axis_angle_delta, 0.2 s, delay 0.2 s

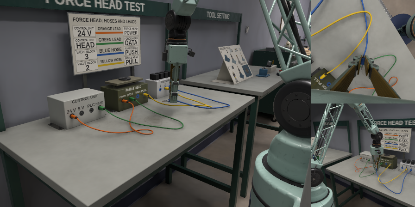R 592 -198 935, 3 3 -100, -69 72 0, 13. Camera -18 689 1234, 60 -74 -29, -78 -63 0

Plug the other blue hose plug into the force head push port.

position: 7.7 0.4 -0.5; rotation: 0.04 -0.08 -1.00 27.5; gripper: 0.0
